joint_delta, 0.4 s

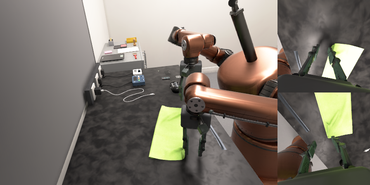R joints 144 34 -70 99 121 -95 29, 557 131 90, 0 0 -100, 95 -31 0, 65. L joints 143 101 -104 93 -71 98 -88, 628 423 35, 0 0 -100, 95 -31 0, 36. Torso joints 26. Camera 813 932 580, 0 -88 -48, -99 6 -10

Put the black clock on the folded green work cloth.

R500499500500500500500500 L520458536427510565488529
